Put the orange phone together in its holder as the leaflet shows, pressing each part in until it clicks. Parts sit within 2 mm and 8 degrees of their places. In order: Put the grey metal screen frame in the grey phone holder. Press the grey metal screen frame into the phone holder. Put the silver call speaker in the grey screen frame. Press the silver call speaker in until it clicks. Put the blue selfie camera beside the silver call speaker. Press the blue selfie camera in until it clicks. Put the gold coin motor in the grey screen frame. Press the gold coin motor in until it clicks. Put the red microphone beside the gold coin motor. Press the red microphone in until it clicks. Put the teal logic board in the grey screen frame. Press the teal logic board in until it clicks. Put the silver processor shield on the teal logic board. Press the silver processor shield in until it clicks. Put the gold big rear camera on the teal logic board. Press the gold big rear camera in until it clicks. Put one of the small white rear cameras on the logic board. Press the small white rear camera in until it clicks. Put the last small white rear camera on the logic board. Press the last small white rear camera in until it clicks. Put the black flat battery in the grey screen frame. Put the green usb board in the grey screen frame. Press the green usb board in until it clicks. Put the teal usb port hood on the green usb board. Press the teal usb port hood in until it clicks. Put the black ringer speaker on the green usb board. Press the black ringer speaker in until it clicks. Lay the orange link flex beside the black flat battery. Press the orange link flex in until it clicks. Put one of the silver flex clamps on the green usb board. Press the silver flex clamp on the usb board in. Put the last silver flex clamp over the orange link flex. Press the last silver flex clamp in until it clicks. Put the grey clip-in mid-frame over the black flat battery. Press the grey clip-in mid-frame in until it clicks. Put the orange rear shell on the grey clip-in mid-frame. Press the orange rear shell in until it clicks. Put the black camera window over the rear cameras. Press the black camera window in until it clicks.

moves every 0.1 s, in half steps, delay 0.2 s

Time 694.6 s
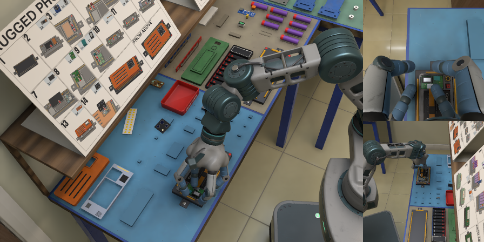C554 R493753374475587457470535589049t500466657i534500657m500534658r466500658e575676416

R484478504m500497499
R473474507e476510506
R478482505
hold
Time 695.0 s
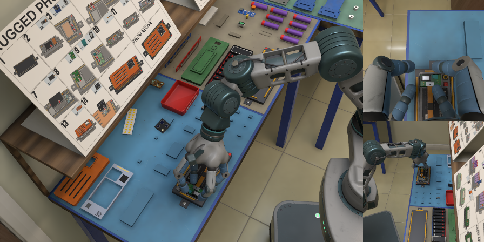C554 R492750375475587457470535588051t500466657i534500657m500536658r466500658e574676417

hold
R500500500
R500500504t500506500i494500500m500493500r506500500
R504496524500502500500t500503500i497500499m500496499r503500499
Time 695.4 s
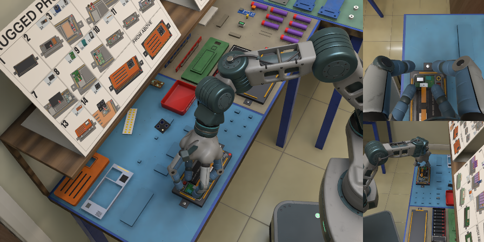C554 R489748376475587457470536588050t500466657i534500657m500535658r466500658e572677417

R511492552500504500500t500508497i486500495m500486495r514500495
R517492582500506500500t500505500i495500500m500494500r505500500
R521496602500506500500t500503501i498500501m500497501r502500501
R523500610500508500500t500501501i500500502m500500502r500500502e527504538
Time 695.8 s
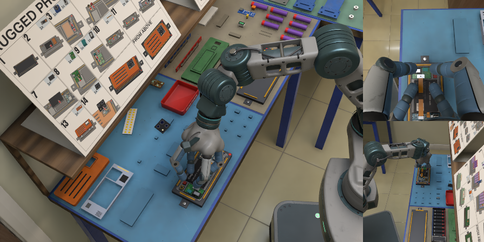C554 R491746384474587457472535589034t500472656i526500655m500526656r474500655e574676420

R523502610500508500500t500503501i498500501m500498501r503500501e525508539
R525504609500508500500t500507497i490500496m500489496r510500496e522510541
R523506610499508498500t500502500i498500500m500498500r502500500
R523506610499506498500t500506497i491500496m500491496r509500496
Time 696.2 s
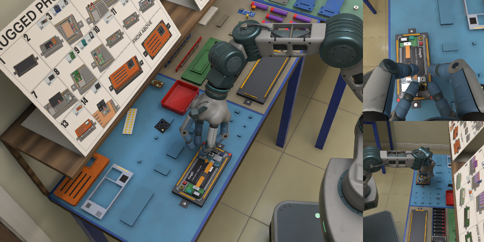C554 R496746407471586459477535591029t500476657i524500657m500524657r476500657e580676428

R522508608500506500500t500497502i504500502m500503502r496500502
R523510610500508500500t500502499i496500498m500495498r504500498
R523510610502508499500t500497502i504500503m500506503r495500503
R522514608502508499500i503500502m500505502e502524551
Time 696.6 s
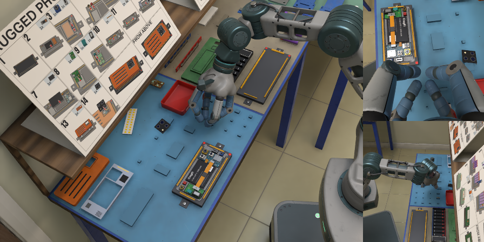C554 R501748431469586460482536592020t500479656i520500655m500518656r481500656e583678437

R522514604500508500500m500505502r496500502
R519512585500506500500
R511510556500504500500
R505506526
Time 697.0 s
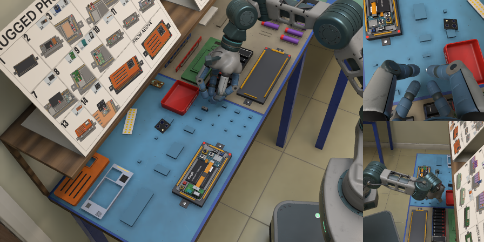C554 R506750455466586462487536593026t500477658i522500657m500522658r478500657e584683448

hold
hold
hold
R475510472
